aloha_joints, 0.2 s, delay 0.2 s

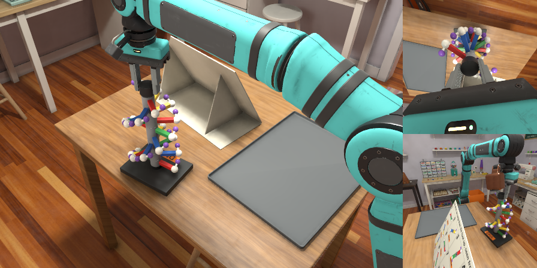R joints -16 16 72 0 93 66, 787 203 1042, 0 0 -100, 77 64 0, 37. Camera 107 462 1524, 64 -39 -66, -52 -86 0
[-0.273, 0.276, 1.249, 0.000, 1.616, 1.150, 0.34]

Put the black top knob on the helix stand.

[-0.272, 0.276, 1.252, 0.000, 1.613, 1.836, 0.29]
